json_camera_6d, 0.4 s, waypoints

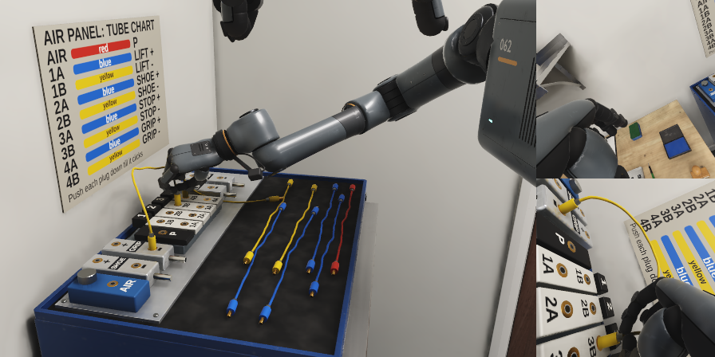R -199 26 1035, -47 66 59, -84 -14 -52, 0, tips 15 39 107, 24 52 108, 6 45 63, -14 43 56. L 42 -102 303, 0 94 35, 100 0 -1, 96, tips 17 13 122, 29 -106 123, 6 -107 125, -18 -107 121. Base. Camera 453, 0 -94 -35
{"right": {"position": [-0.199, 0.026, 1.035], "rotation": [0.260, 0.741, -0.619, -0.841, -0.141, -0.522], "gripper": 0.000, "thumb": [0.015, 0.039, 0.107], "index": [0.024, 0.052, 0.108], "middle": [0.006, 0.045, 0.063], "ring": [-0.014, 0.043, 0.056]}, "left": {"position": [0.042, -0.102, 0.303], "rotation": [0.010, -0.353, 0.936, 1.000, 0.003, -0.010], "gripper": 0.096, "thumb": [0.017, 0.013, 0.122], "index": [0.029, -0.106, 0.123], "middle": [0.006, -0.107, 0.125], "ring": [-0.018, -0.107, 0.121]}, "base": [0.000, 0.000, 0.000]}

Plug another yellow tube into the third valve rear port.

{"right": {"position": [-0.197, 0.025, 1.033], "rotation": [0.260, 0.741, -0.619, -0.841, -0.141, -0.522], "gripper": 0.000, "thumb": [0.017, 0.034, 0.107], "index": [0.025, 0.058, 0.108], "middle": [0.006, 0.044, 0.070], "ring": [-0.014, 0.041, 0.063]}, "left": {"position": [0.042, -0.102, 0.304], "rotation": [0.010, -0.353, 0.936, 1.000, 0.003, -0.010], "gripper": 0.096, "thumb": [0.017, 0.013, 0.122], "index": [0.029, -0.106, 0.123], "middle": [0.006, -0.107, 0.125], "ring": [-0.018, -0.107, 0.121]}, "base": [0.000, 0.000, -0.001]}
